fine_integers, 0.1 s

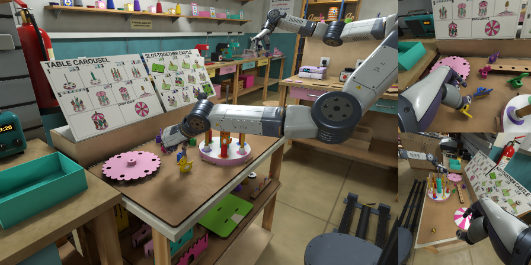R 652 -161 363, -33 20 -92, 51 86 1, 21, tips 15 22 124, 15 72 125, 6 43 74, -10 41 66, -21 39 59. L 631 507 95, 23 -44 -86, -89 -46 -1, 11, tips 15 -28 124, 15 -66 125, 6 -43 74, -10 -40 66, -21 -39 59. Base. Camera 103 1052 471, 57 -72 -39, -78 -62 0
65175,-16104,36274,-7199,-26647,-1608,2124,1526,2157,12423,1542,7214,12534,591,4347,7403,-1013,4075,6587,-2114,3895,5926,63083,50713,9497,23911,-14576,6485,1142,1499,-2817,12441,1523,-6595,12510,639,-4322,7436,-972,-4018,6591,-2137,-3891,5948,0,0,0

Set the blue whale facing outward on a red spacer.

65186,-16099,36268,-7197,-26644,-1611,2113,1522,2123,12425,1534,7192,12511,573,4385,7377,-1017,4075,6559,-2162,3907,5881,63273,50562,9001,24089,-14364,6539,1126,1545,-2762,12438,1506,-6556,12504,632,-4334,7459,-976,-4013,6598,-2117,-3893,5953,0,-4,2
